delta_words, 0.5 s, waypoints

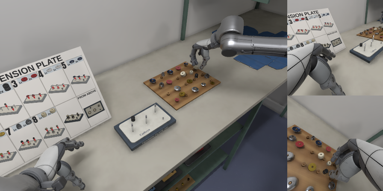R 236 518 762, 0 100 -1, -53 0 85, 24, tips 15 30 134, 26 71 136, 7 71 136, -11 44 72. L -205 523 278, 38 89 26, 31 14 -94, 104, tips 9 10 133, 25 -112 135, 6 -113 135, -11 -113 131. Base. Camera 601, -3 68 73, 100 4 0

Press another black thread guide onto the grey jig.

R left 1 down 24 tipaway 0 open 1t500500500r500500500 L right 0
